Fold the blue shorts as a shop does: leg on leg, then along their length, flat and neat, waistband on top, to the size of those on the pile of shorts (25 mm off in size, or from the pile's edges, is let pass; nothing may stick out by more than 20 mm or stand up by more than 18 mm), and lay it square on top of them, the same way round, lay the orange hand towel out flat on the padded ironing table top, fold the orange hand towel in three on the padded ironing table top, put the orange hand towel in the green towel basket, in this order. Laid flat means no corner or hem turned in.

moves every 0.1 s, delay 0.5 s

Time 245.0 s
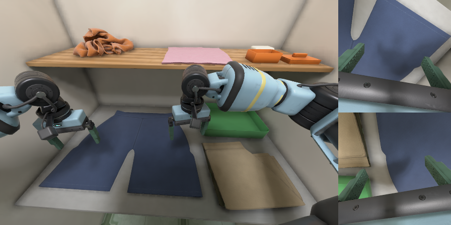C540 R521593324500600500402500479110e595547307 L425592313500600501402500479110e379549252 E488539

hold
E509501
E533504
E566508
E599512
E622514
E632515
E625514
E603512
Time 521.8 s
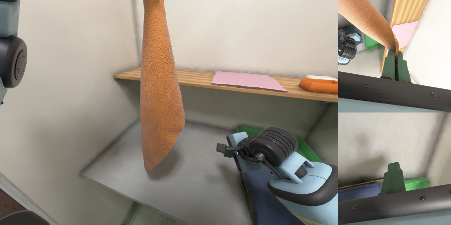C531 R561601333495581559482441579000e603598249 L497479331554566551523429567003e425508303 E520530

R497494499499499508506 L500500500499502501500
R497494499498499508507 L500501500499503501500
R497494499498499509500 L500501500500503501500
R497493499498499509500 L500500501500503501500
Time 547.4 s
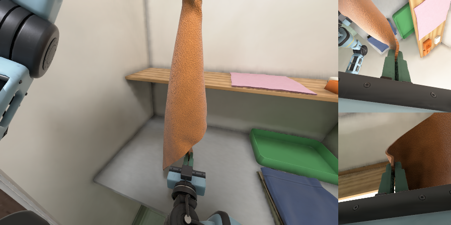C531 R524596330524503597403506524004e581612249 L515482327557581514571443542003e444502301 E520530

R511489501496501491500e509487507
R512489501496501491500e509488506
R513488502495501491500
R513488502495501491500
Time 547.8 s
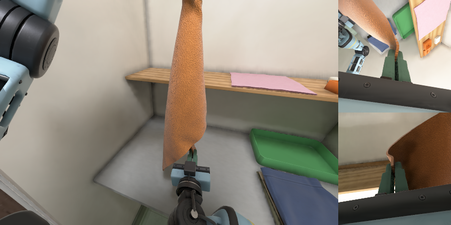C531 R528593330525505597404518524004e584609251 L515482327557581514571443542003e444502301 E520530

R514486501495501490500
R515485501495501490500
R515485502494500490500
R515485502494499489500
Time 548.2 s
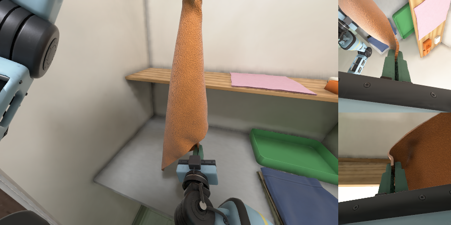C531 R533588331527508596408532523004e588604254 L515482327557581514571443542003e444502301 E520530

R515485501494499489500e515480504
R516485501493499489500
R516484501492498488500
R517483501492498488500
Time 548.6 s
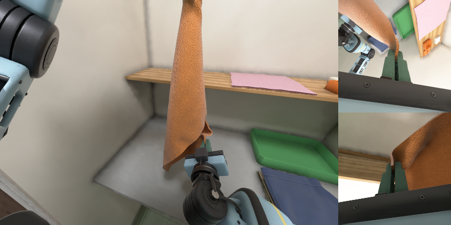C531 R540581332529512595415548521004e593598256 L515482327558581514571443542003e444502301 E520530

R517482501492498488500
R517482501492497488500
R517482501492497489500
R517483501491497489500
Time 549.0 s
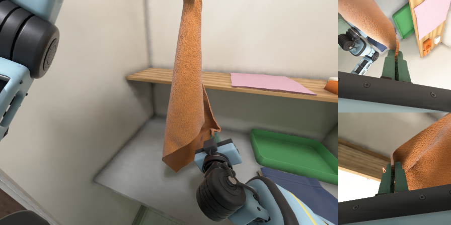C531 R547575332529516594424564513004e599590257 L515482327558581514571443542003e444502301 E520530

R516483501491497489500
R516483501492497489500e514476498
R516483501492497490500
R516484500492497490500
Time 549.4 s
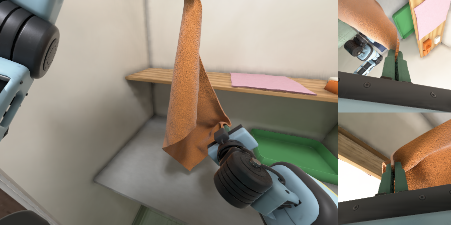C531 R554567333529522593437577501004e606581257 L515482327558581514571443542003e444502301 E520530

R515484500493497491500
R514485500494498491500
R514485500494498492500
R513487500494498493500
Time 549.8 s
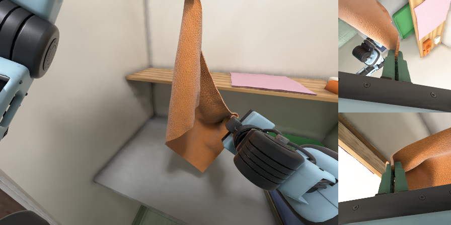C531 R561559333529530591450586488004e612570256 L515482327557581514571443542003e444502301 E520530

R512488500495498493500
R510489500496498494500
R505493500
R502497500499500499500
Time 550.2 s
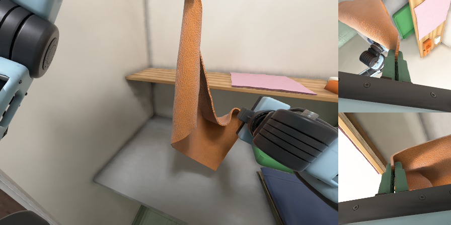C531 R568552333530535589463590477004e615563255 L515482327558581514571443542003e444502301 E520530

hold
hold
hold
hold
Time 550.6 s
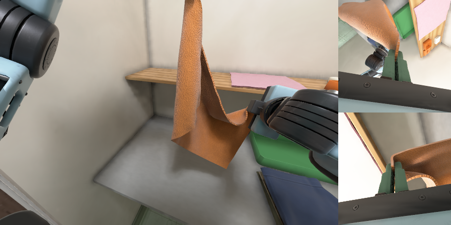C531 R572548333531537588471591471004e617558253 L515482327557581514571443542003e444502301 E520530

hold
hold
hold
hold
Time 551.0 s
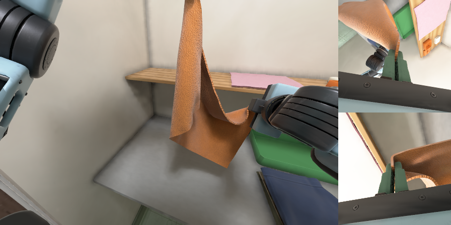C531 R572548333531538587472591471004e617558253 L515482327557581514571443542003e444502301 E520530

hold
hold
hold
hold
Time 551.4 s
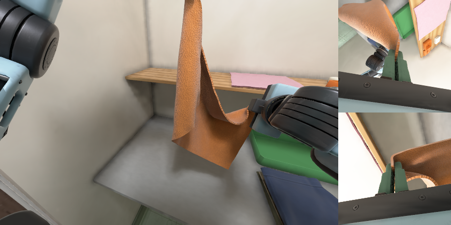C531 R572548333531538587471591471004e617558253 L515482327557581514571443542003e444502301 E520530

hold
hold
hold
hold
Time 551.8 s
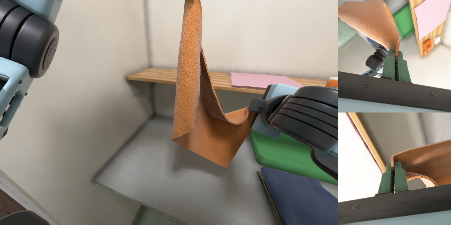C531 R572548333531538587471591471004e617558253 L515482327557581514571443542003e444502301 E520530

hold
hold
hold
hold
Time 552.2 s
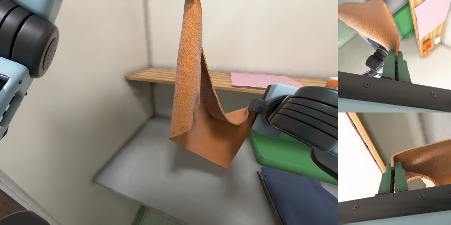C531 R572548333531538587471591471004e617558253 L515482327557581514571443542003e444502301 E520530

hold
hold
hold
hold
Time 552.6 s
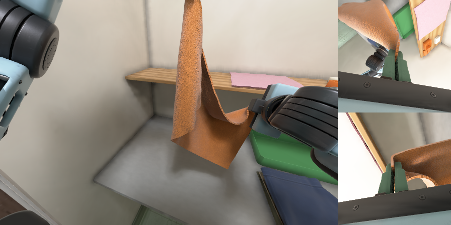C531 R572548333531538587471591471004e617558253 L515482327557581514571443542003e444502301 E520530

hold
hold
hold
hold
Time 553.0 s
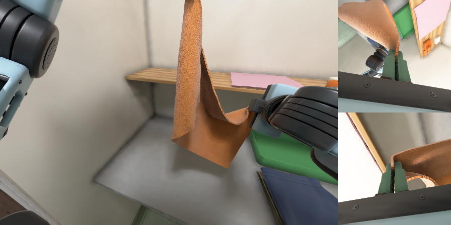C531 R572548333531538587471591471004e617558253 L515482327557581514571443542003e444502301 E520530

hold
hold
hold
hold
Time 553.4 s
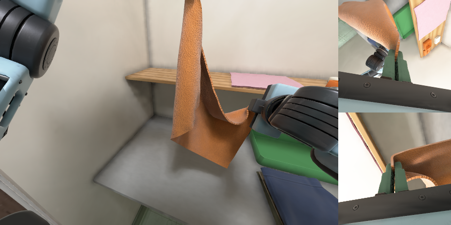C531 R572548333531538587471591471004e617558253 L515482327557581514571443542003e444502301 E520530

L500500500502503501500
L500500500505505502500
L500500500506506502500
L501500500507507502500
L501500501507508502500
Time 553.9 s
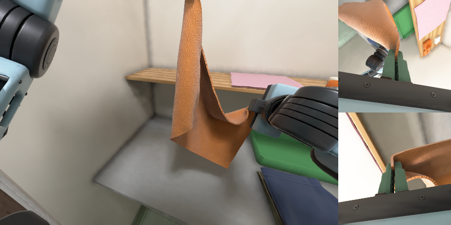C531 R572548333531538587471591471004e617558253 L515482327557581514571443542003e444502301 E520530

L500500501507508503500
L500500501508509503500
L501500501508509503500
L501501501508509503500
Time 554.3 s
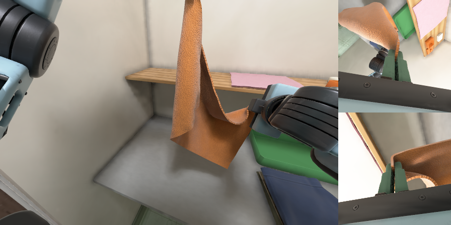C531 R572548333531538587471591471004e617558253 L515482327556581515576442530003e445501301 E520530

L501501501509510503500
L501501502509510502500
L501500502509511503500
L501500502509511503500
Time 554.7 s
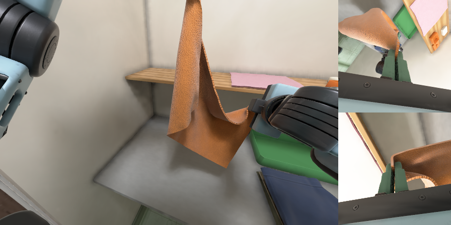C531 R572548333531538587471591471004e617558253 L516482327555582517581443513003e446501300 E520530

L502500501510511503500
L502501502511512503500
L502501503511512504500
L502501503510512504500
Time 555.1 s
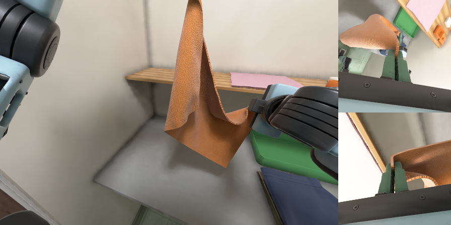C531 R572548333531538587471591471004e617558253 L516482328554582520584446492003e446501300 E520530

L502500502511512503500
L502500503512512503500
L502501504512512504500
L503501503512512504500
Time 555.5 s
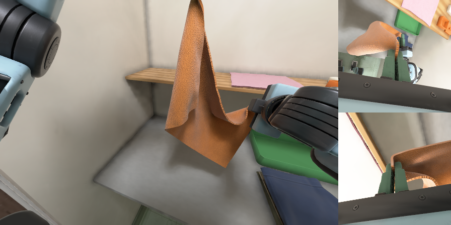C531 R572548333531538587471591471004e617558253 L517483329553581523583454470003e446501300 E520530

L503501503512512504500
L502500504512512504500
L502500504512512504500
L503501503513511504500
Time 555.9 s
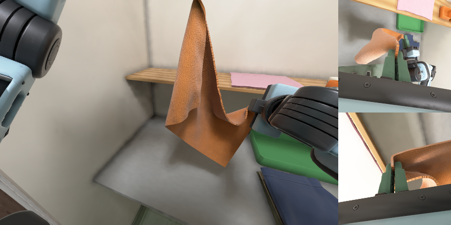C531 R572548333531538587471591471004e617558253 L518483330553580527578466447003e446502301 E520530

L503501504513511504500
L503501505513510504500
L503501505513510504500
L504501505513510504500
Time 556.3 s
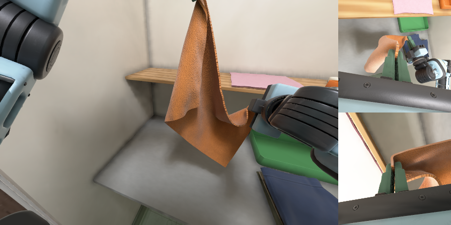C531 R572548333531538587471591471004e617558253 L519483332554578532568482429003e445502301 E520530

L504501505513510504500
L504501505513509503500
L504501505513509503500
L504502506513509504500
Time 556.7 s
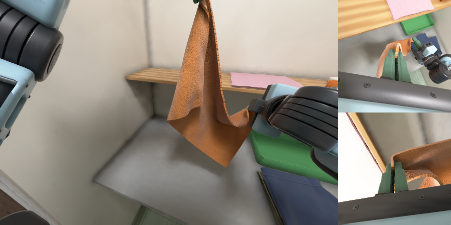C531 R572548333531538587471591471004e617558253 L520484334554574539557502418003e444504302 E520530

L504502506513508504500
L504502506512508503500
L504501506512508503500
L504501506512508503500
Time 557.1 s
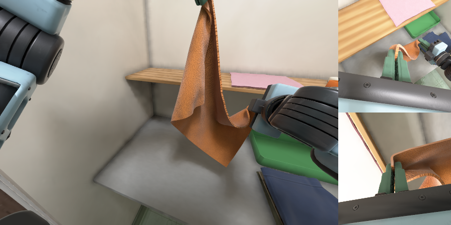C531 R572548333531538587471591471004e617558253 L522484336556569545543522413003e442506304 E520530

L504501505511507503500
L504502505511507502500
L505502505511507503500
L504501506510506503500
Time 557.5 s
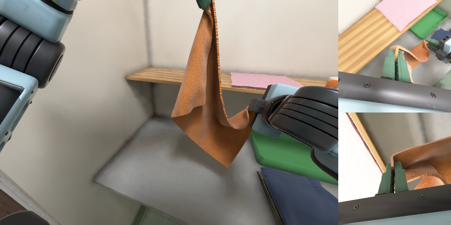C531 R572548333531538587471591471004e617558253 L524485339558563551531541414003e441508305 E520530

L504501505510506502500
L504502505509506502500
L503502505509506502500
L503501504508506502500
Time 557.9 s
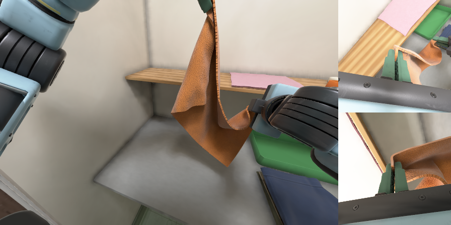C531 R572548333531538587471591471004e617558253 L526486341561557555519556420003e439510307 E520530

L503501504508505502500
L504501504507505502500
L503501503506504502500
L501500502504503501500
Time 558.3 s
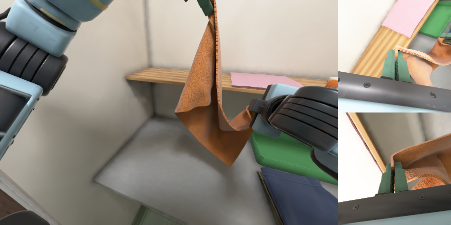C531 R572548333531538587471591471004e617558253 L528486343564551557510568427003e437513308 E520530

hold
L500500500
hold
hold
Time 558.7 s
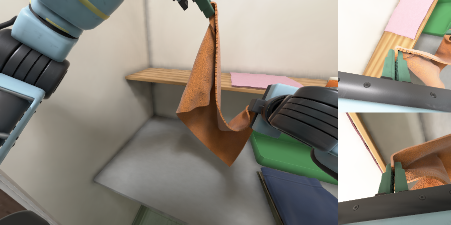C531 R572548333531538587471591471004e617558253 L529487345567547557503576434003e437515309 E520530

hold
hold
hold
hold
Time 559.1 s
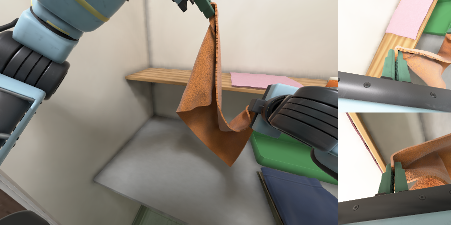C531 R572548333531538587471591471004e617558253 L529487345567547557502576436003e436515309 E520530

hold
hold
hold
hold
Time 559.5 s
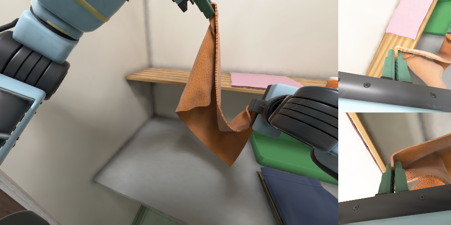C531 R572548333531538587471591471004e617558253 L529487345567547557502576435003e437515309 E520530

hold
hold
hold
hold
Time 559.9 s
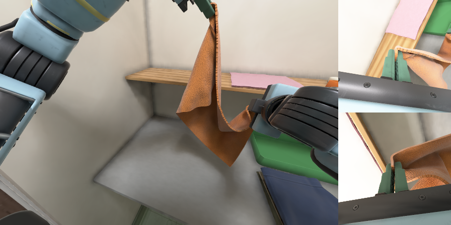C531 R572548333531538587471591471004e617558253 L529487345567547557502576435003e437515309 E520530

hold
hold
hold
hold
hold
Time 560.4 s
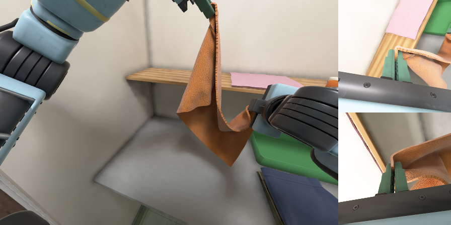C531 R572548333531538587471591471004e617558253 L529487345567547557502576435003e437515309 E520530

hold
hold
hold
hold
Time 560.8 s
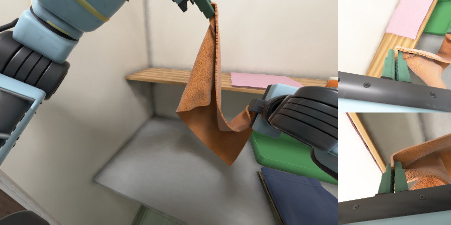C531 R572548333531538587471591471004e617558253 L529487345567547557502576435003e437515309 E520530

hold
hold
Le510509505
Le519517509
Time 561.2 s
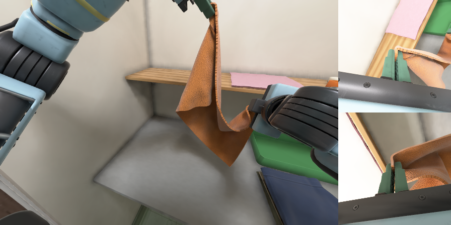C531 R572548333531538587471591471004e617558253 L529487345567547557502576435003e437515309 E520530

L501501500e523519509
Le524519507
R500501500 L501500500e525518505
Le526516503
Le527514501
Le526515500
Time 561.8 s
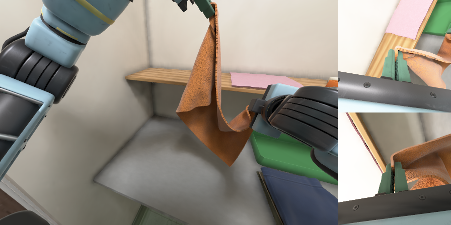C531 R572548333531538587471591471004e617558253 L529487345568547557502576435003e443521312 E520530

Le528514498
Le528511496
Le529511495
L500498499e529508493
